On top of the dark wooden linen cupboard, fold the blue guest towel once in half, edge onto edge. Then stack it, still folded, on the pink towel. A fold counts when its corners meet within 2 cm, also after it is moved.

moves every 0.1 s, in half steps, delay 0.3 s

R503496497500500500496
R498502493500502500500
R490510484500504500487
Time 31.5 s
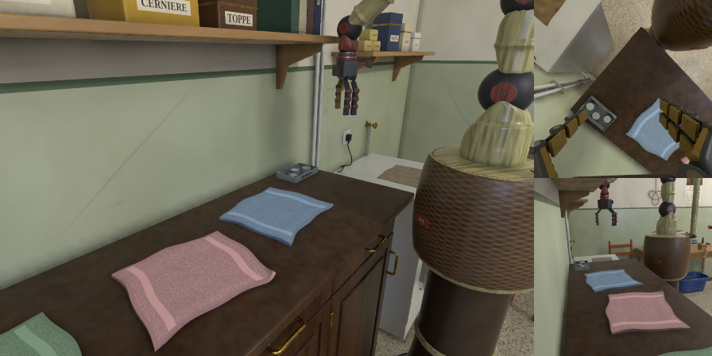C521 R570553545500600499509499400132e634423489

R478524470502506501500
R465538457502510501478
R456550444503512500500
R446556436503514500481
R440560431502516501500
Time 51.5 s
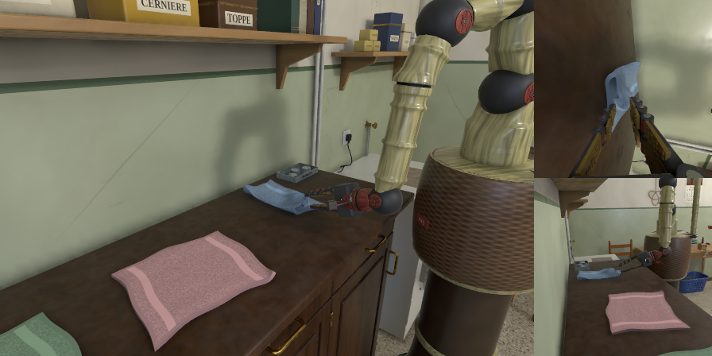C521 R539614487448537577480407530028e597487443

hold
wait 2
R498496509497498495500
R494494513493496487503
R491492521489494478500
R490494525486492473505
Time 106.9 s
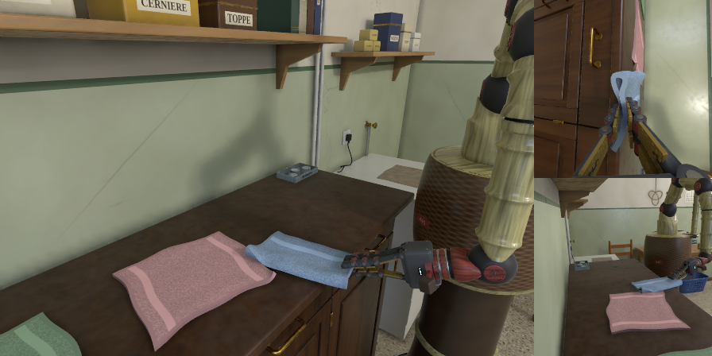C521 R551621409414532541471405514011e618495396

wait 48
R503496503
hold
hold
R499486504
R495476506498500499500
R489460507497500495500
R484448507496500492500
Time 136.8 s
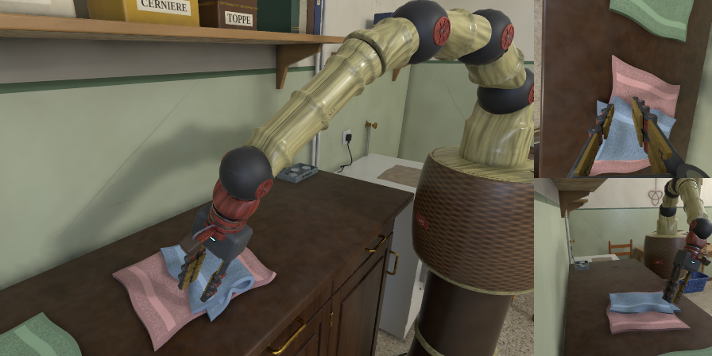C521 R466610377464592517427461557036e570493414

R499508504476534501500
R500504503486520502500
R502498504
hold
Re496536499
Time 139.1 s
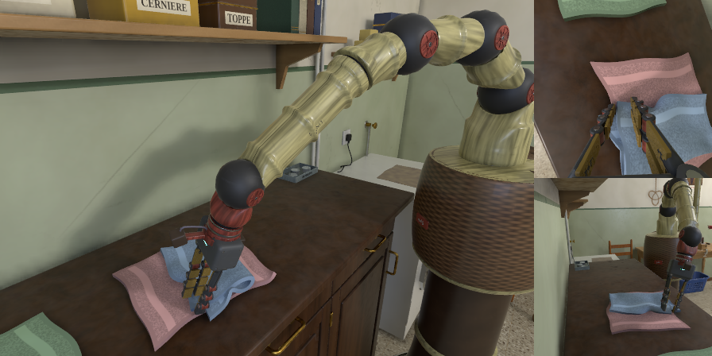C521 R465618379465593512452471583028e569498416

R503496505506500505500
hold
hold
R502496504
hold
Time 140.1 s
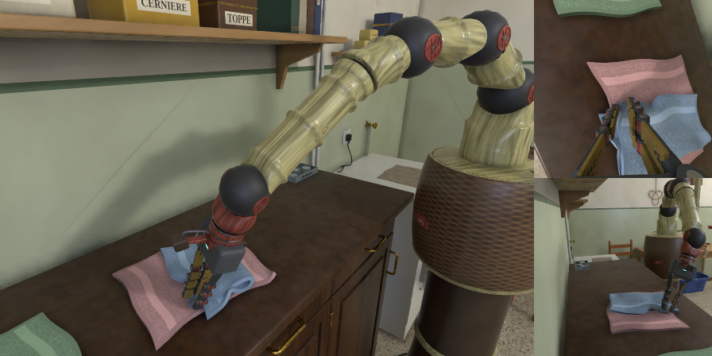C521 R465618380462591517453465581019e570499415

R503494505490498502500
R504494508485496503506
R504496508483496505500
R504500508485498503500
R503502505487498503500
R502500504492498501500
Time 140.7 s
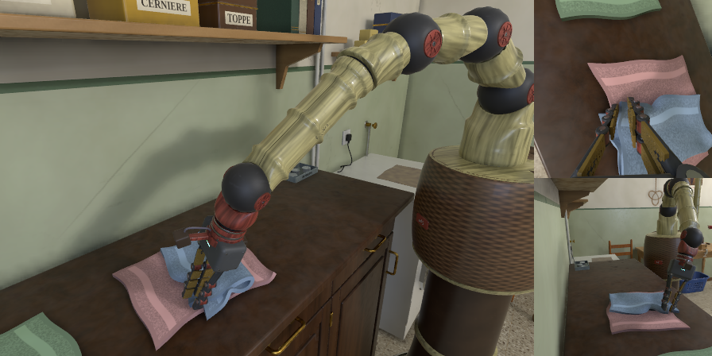C521 R465618380460591508452471583024e570495418

hold
R503498503498500499500
hold
hold
R502498504500500500495
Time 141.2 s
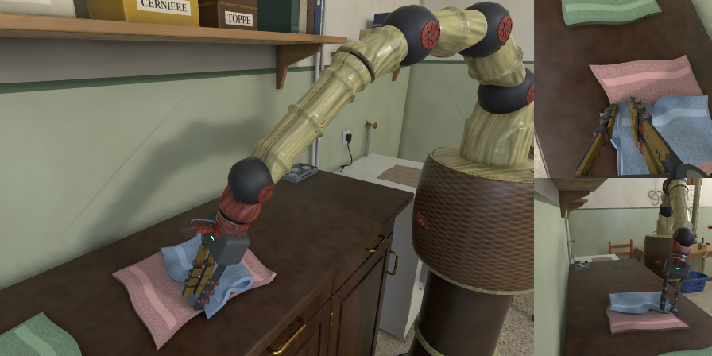C521 R465618381459591502452476584025e570494420

R502498507502500501490
R501498508
R499498507502500501490
R499498507502500501490
R499500507503500503492
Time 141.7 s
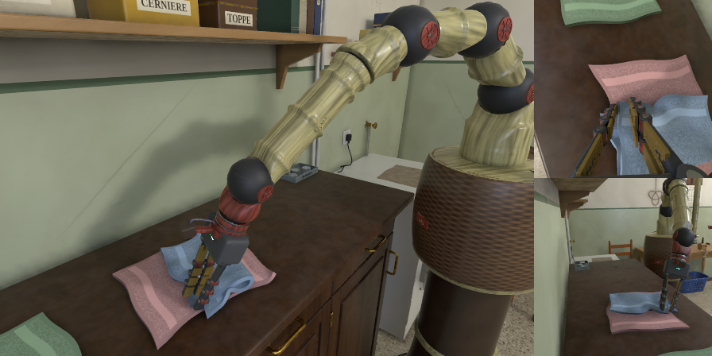C521 R464618381459591503452475584020e570494420

R501500508
R501500508
R502500507502500501500
R502502507502500501495
R503500505500500500495
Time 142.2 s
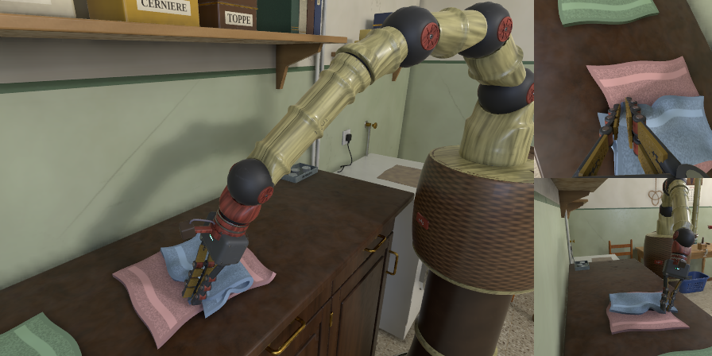C521 R464618382458591505452473584010e570494420

hold
hold
hold
hold
hold
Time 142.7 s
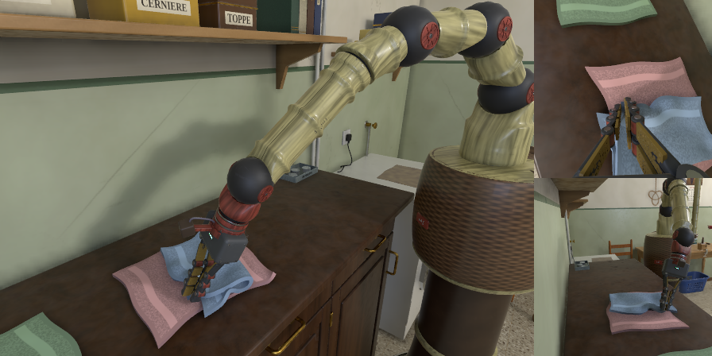C521 R463618383457590505452473583006e570494420

R509496502507502503500
R511488499515502507500
R519480495522502510490
R519472495525502510500
R521468496525502510500
R517472501521502509500
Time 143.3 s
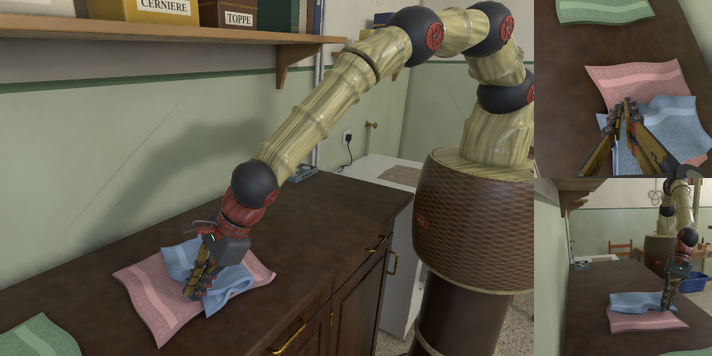C521 R465616382454588513454464581004e573494417

R512482502
hold
hold
hold
hold
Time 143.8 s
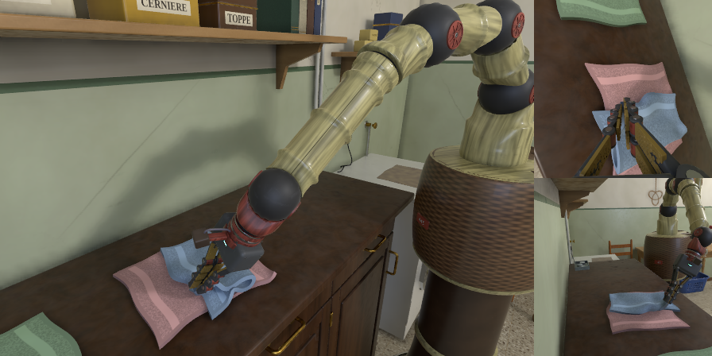C521 R468611381449582525457450576003e576494413

R504496501502500501500
hold
R503496503
hold
hold
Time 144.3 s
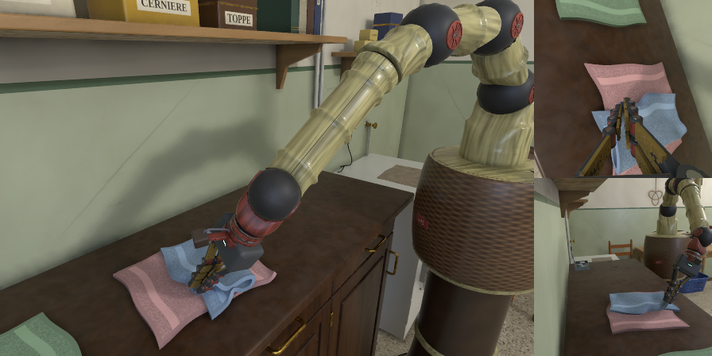C521 R468612381449582526457450575003e576494412

R509484505507498503500
R515474507515496510500
R522468505524494514500
R527470504529494515500
R530476498529492518500
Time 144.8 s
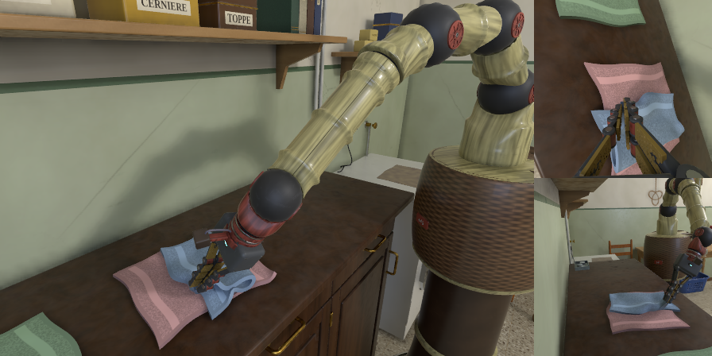C521 R468609381446579528458446572003e578493411

R531482497529490518500
R531492494525490517500
R528494491521490515500
R519496495512494510500
hold
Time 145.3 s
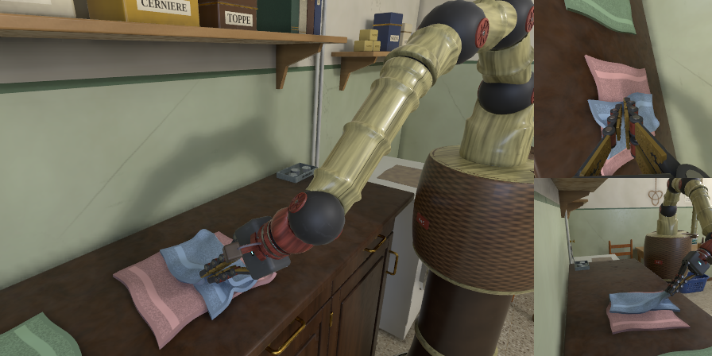C521 R475605381433562540462425554003e585495406

hold
hold
hold
hold
hold
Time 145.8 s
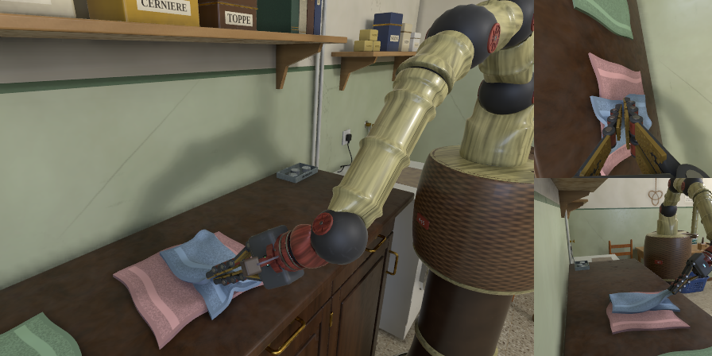C521 R477605380429557542464420549003e587496404

hold
R503496505
hold
hold
R503496503
hold
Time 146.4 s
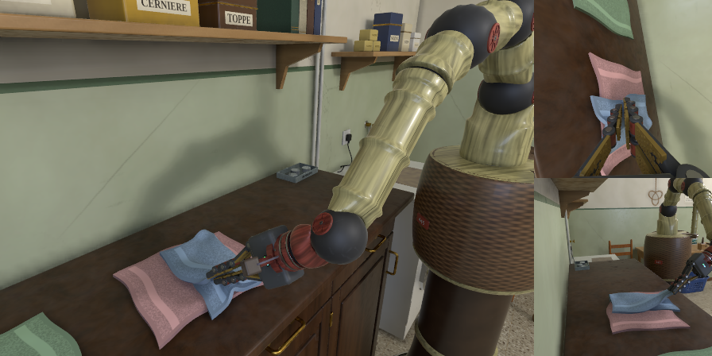C521 R478605380429557542464420549003e587496404

R506500499502500501500
R511504493505500504500
R516510487508500506500
R517514483509500508500
R517518483512500507500
R514520486511500509500
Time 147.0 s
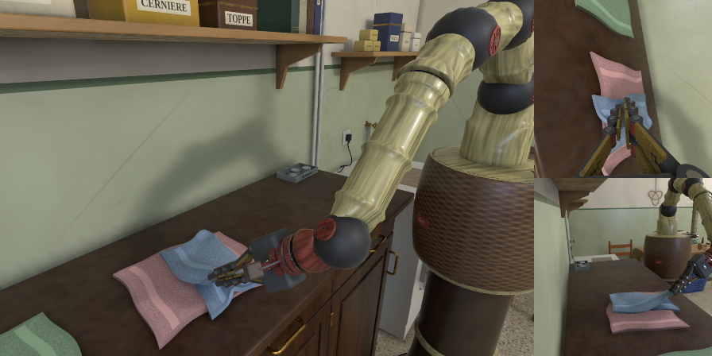C521 R479607378428555543466419547003e588498402

R512522489511498509500
R508526491509498508500
R505526491509500508500
R501526493509500508500
R498524496508500506500
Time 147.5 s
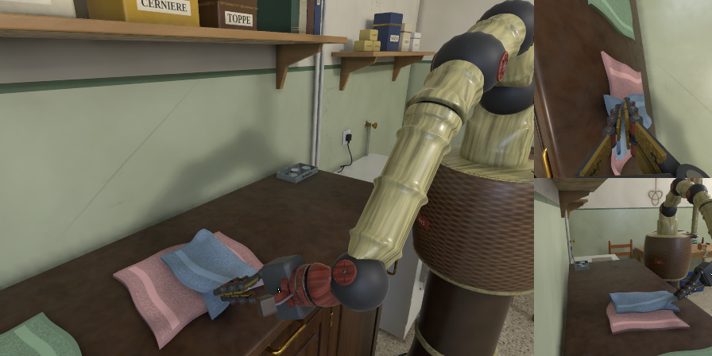C521 R482613374425546548471412539003e589509397

R497522497506500505500
R498516499505498504500
Re501542496
hold
hold
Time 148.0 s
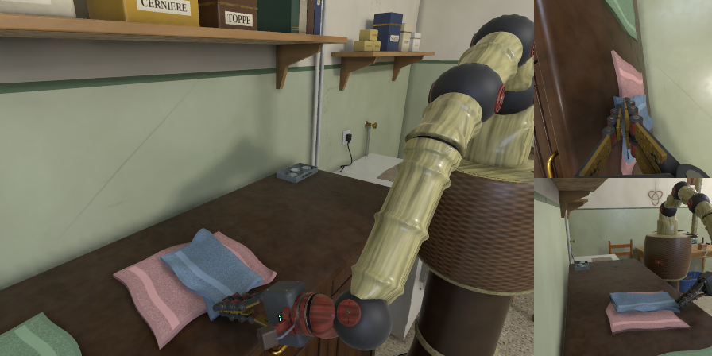C521 R481620372423539551475409533003e588521394

R503496503
hold
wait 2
R502496501
hold
hold
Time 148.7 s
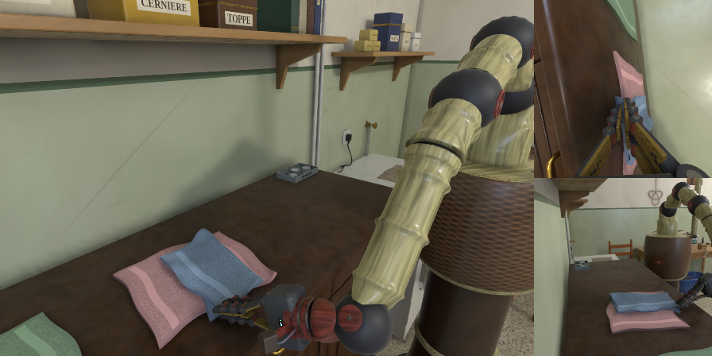C521 R481620372423539550475409532003e588521394

hold
R502490504499500502511
R502484504499500502523
R501480506
R502480507497500500524
R509486502497500497500
R515490494495502496524
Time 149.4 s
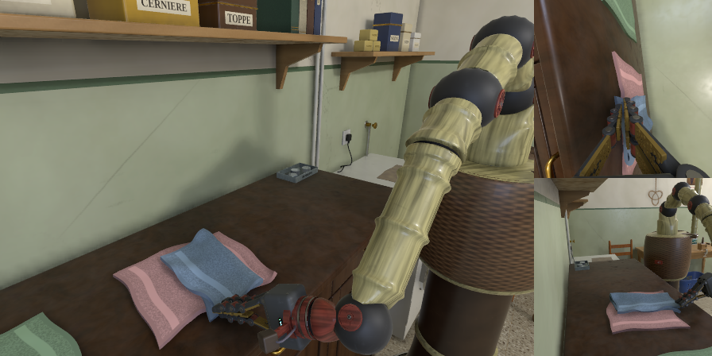C521 R480619372423538550476409533003e589520394

R517490488492502494500
R516488487489502491515
R514484488489502491500
R513482493492504491500
hold
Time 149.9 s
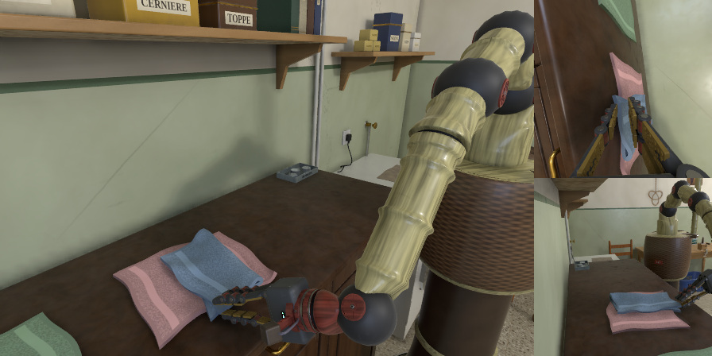C521 R483617371424543549473411537030e590514394

hold
hold
hold
R503494503
hold
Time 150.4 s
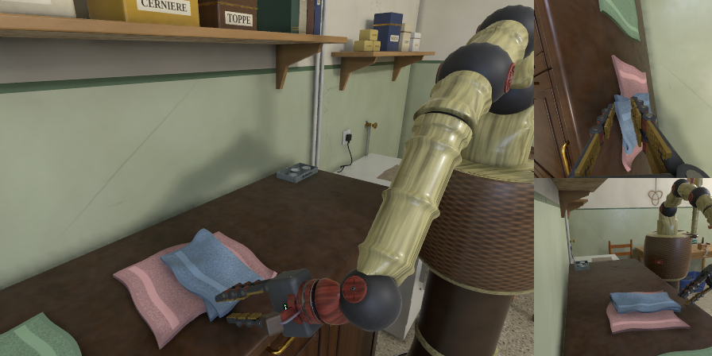C521 R484615369427549548469414541033e590511394

R505494504
R503494505
R503494505
hold
hold
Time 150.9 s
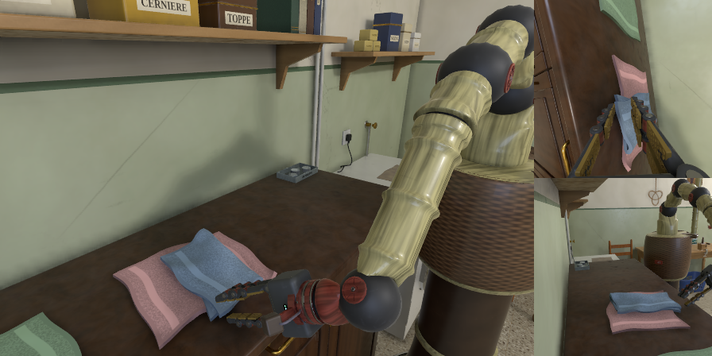C521 R485614369427549548469414541033e590511394

hold
R500484510498502499500
R498468522497504495503
R493448538496508492500
R487438554494508488500
R478440572493508487500
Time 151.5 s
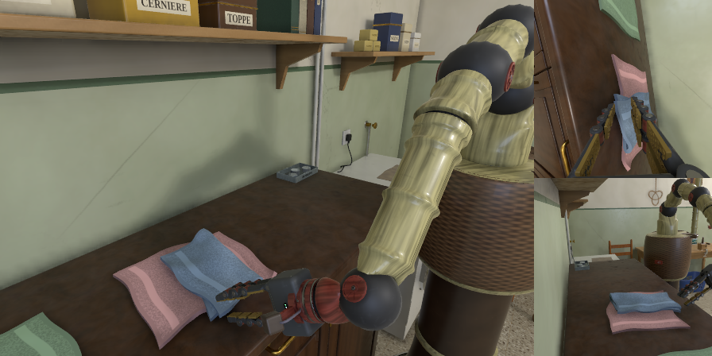C521 R484612371429550549469415542032e590508395

R472450585493506487504e474456548
R467468595494506488500e471474551
R463480596496504489500
R461488597496504489500
R461492597495504491500
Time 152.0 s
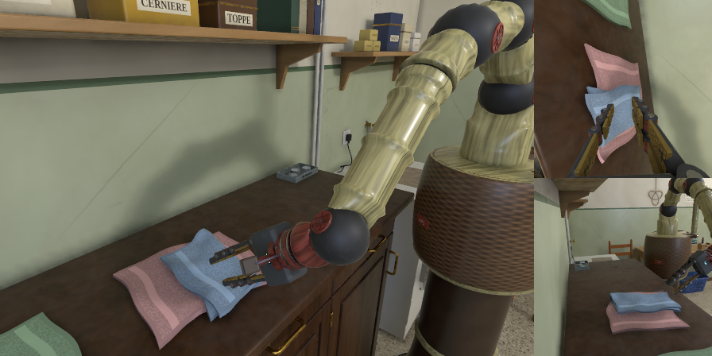C521 R479601386437559550463420548037e586493407

R459494598495504491500
R461492599495504491503
R461492599496502489500
R461492597496502489500
R459498595497502487500
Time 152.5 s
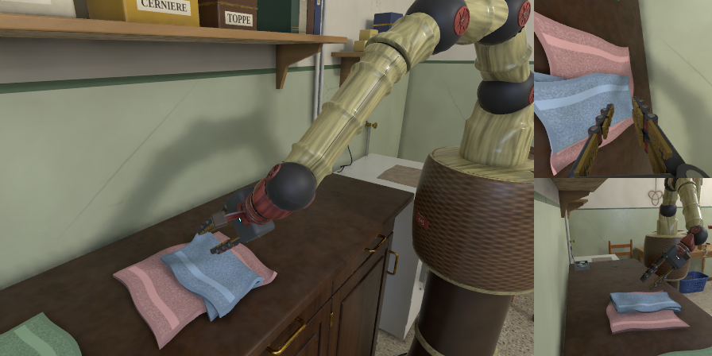C521 R468599410444567549458426553037e578487421

R462506595497502487500
R462518588498502490500
R467526576498502493500
R478528556498502493500
R487520536
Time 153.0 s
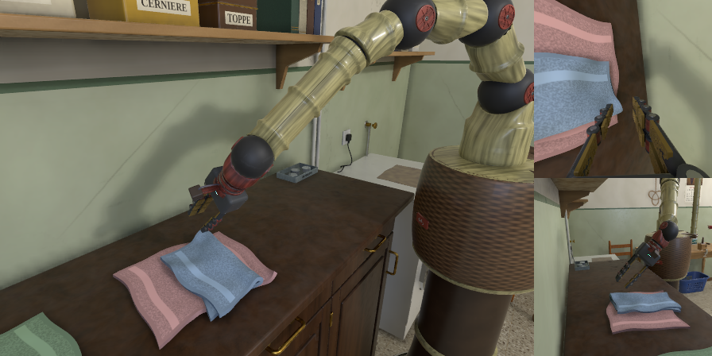C521 R457600433453574548451433556040e569487433

R496510517
R502500507500500500500
hold
hold
hold
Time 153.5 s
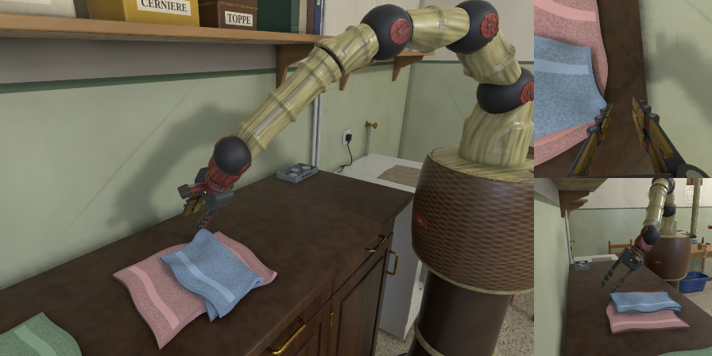C521 R452606444457577547449436557040e565491437

hold
hold
R502498501
R502498501
hold
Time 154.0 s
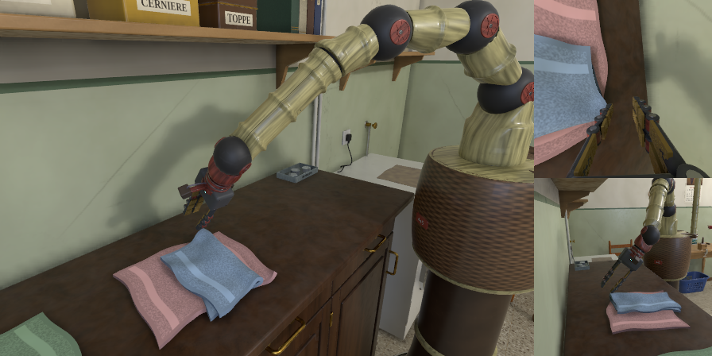C521 R452606444457577547449436557040e565492437

hold
hold
R506502502
R509510502
R513516500
R513516500
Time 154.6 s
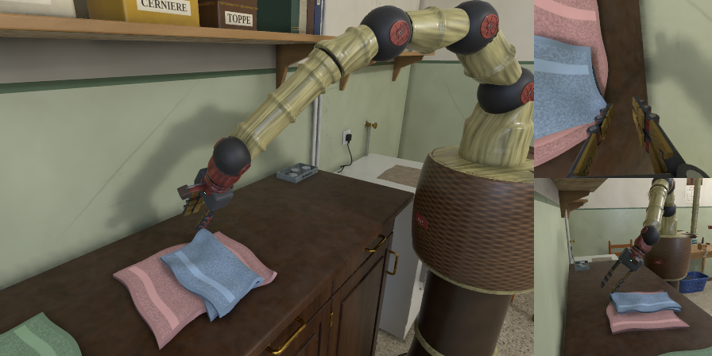C521 R452607443457577547449436557040e565492437

R511514499
R509512502
R511506506
R513502513
R513498516
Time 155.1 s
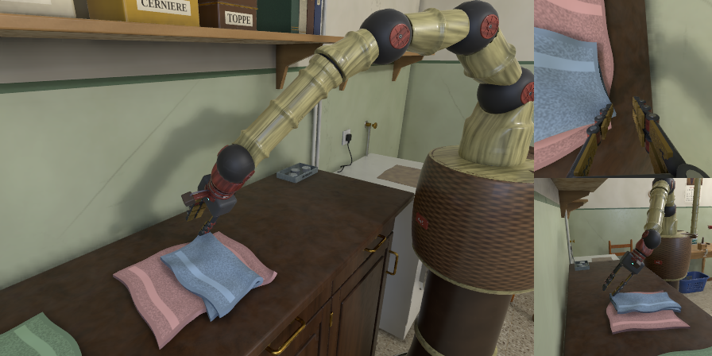C521 R454611443457577547449436557040e565494436

R515498517
R513498516
R512496514
R508496509
hold
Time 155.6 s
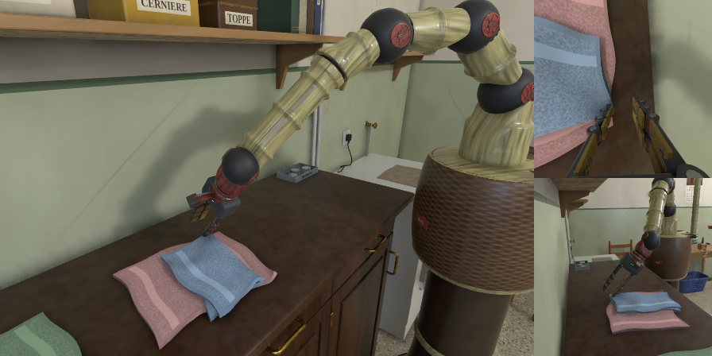C521 R457613446457577547449436557040e566492438

hold
hold
R500486503499502502500
R496474505496504502500
R483464502487508503500
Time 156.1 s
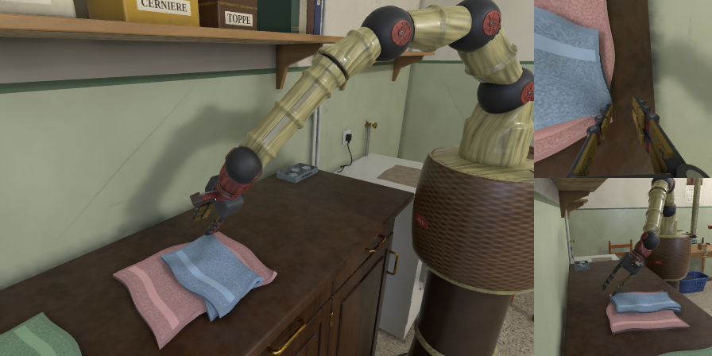C521 R457613447457577547449436557040e566492438

R471466497481512505500
R459474493478516508500
R453488488477518510500
R450500483476520511500
R447504480474520510500
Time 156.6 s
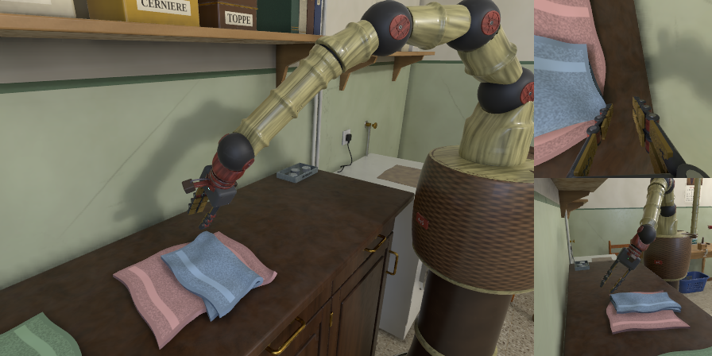C521 R452606446458580542456441568040e565490440

R448508479474520510500
R451510478474520510500
R458512479477520510500
R464512481478518508500
R473508486482514506500
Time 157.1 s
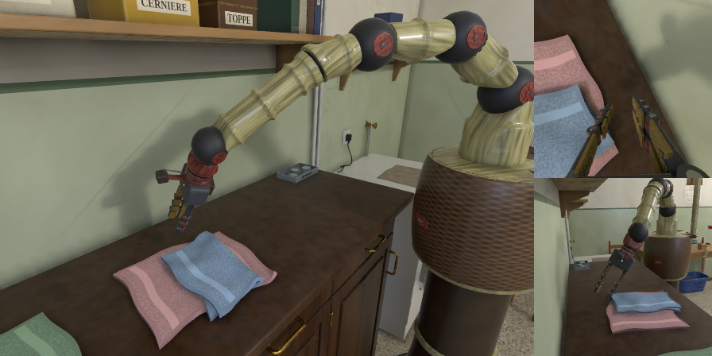C521 R437609439458585531476457587040e558500441

R482504491488510506500
hold
hold
hold
R503496503
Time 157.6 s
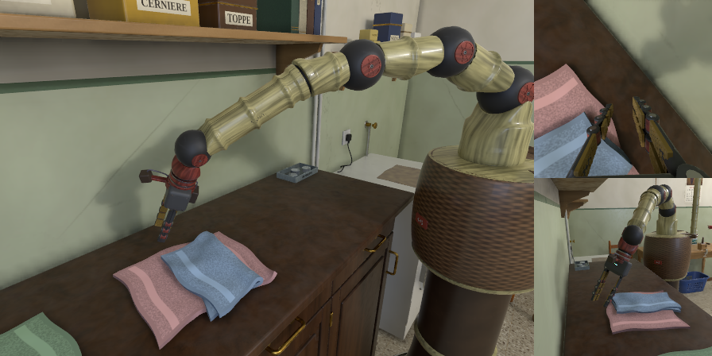C521 R431612436458587526487466593040e555508442

R503498503
R501498498501498498500
R499496492503492500500
R495498481506486499500
R493500471511480499500
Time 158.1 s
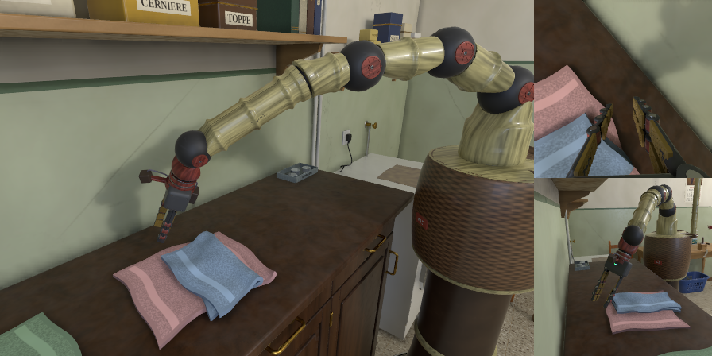C521 R431612436458587526486465593040e555508441

R492502462515476497500
R491504457517472498500
R500508456515472497500
R510510459515472497500
R515508469515478497500
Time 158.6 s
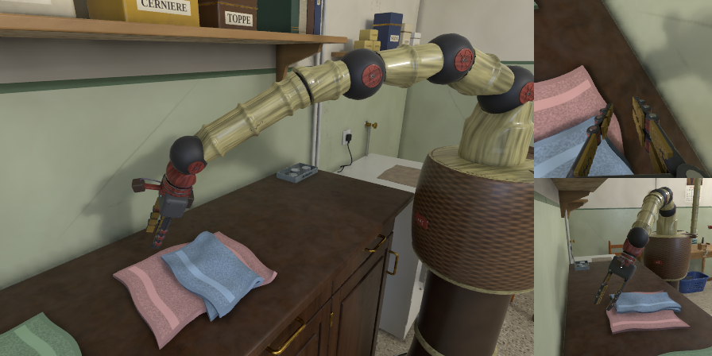C521 R428613427455585527469457585040e554514437

R522508479510484498500
R520504491504490498500
R517500504
R514498511
R514496514
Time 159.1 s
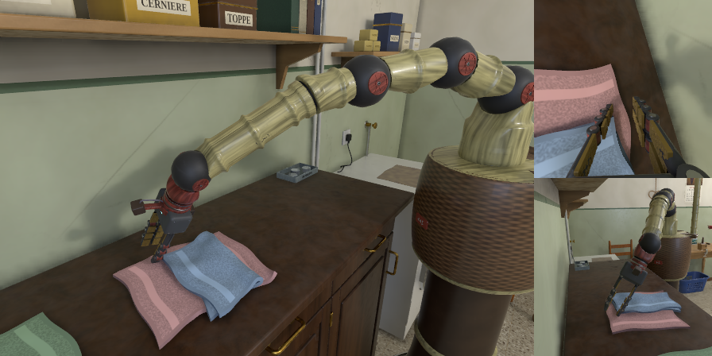C521 R430616420452584527454450573040e556514432

R516496513
R514494511
R516496513
R514496514
R514496514
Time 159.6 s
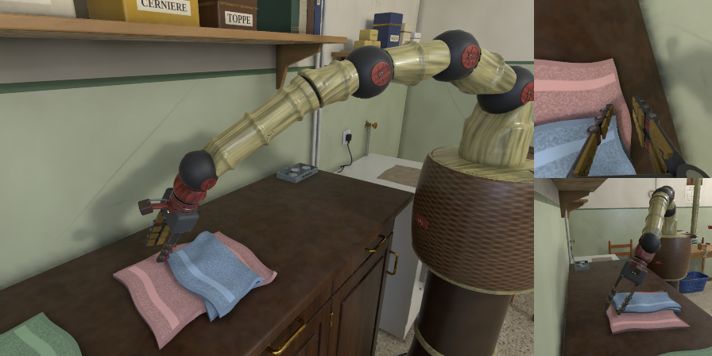C521 R433616422452584527454450573040e557510433

R514494511
R512496510
hold
Re497538497
hold
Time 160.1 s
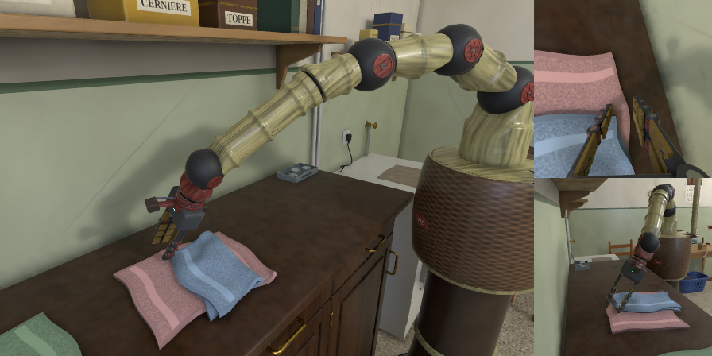C521 R436616424452584527454450573040e558507434

hold
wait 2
R497492497
R489488494
R481480495
R479476501
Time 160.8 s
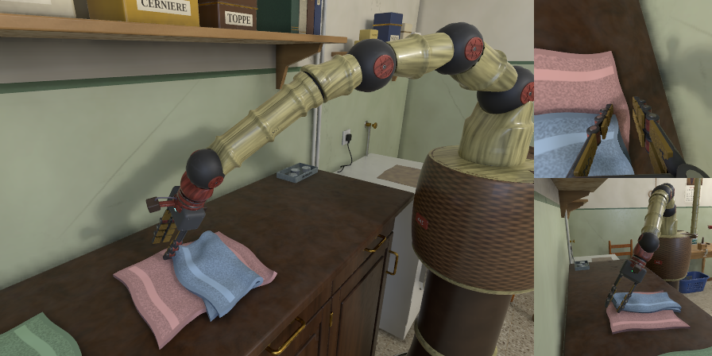C521 R436616424452584527454450573040e558508434

R482474506
R489476507
R497482507
hold
hold
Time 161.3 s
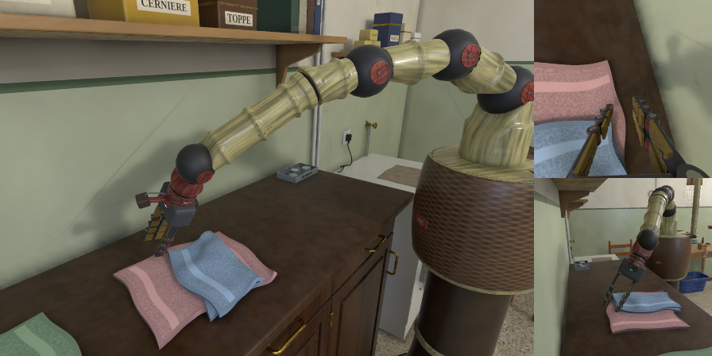C521 R430612423453584527453450573040e556510434

hold
hold
hold
R506494502
hold
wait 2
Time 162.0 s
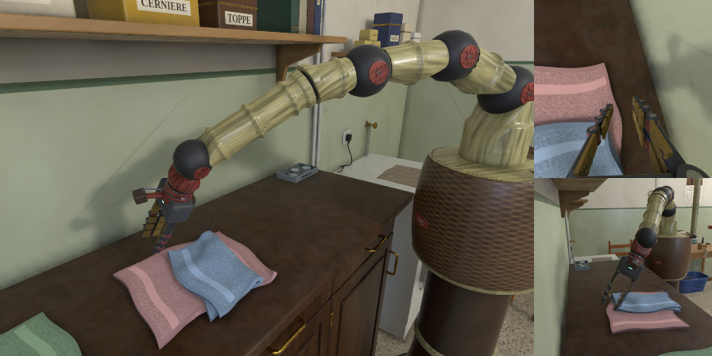C521 R430611423452584527454450573040e556510435

R511488496501500498500
R521480486
R535468469504498498500
R548464456505496497500
R563466441507490495500
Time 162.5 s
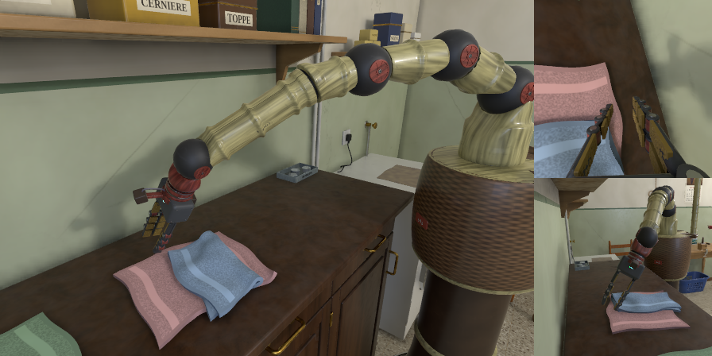C521 R431610422453584527453450573040e557508434

R574474431506486492503
R581488429508480491500
R583496428506480489500
R583502428506480489500
R582502427506480489504
